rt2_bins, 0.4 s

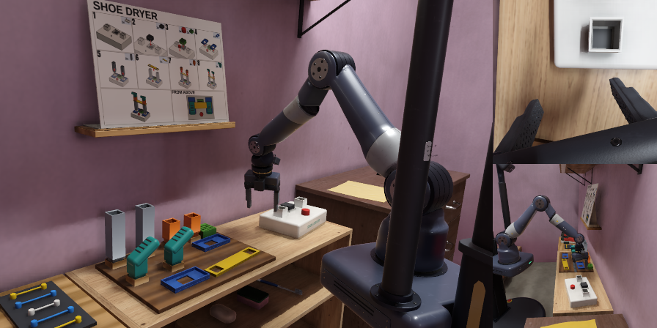R 590 113 821, 16 -14 -98, -66 -75 1, 82. Base. Camera -557 690 1227, 89 -40 -20, -40 -92 5

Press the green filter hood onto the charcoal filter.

0 137 197 110 119 118 71 64 128 128 128
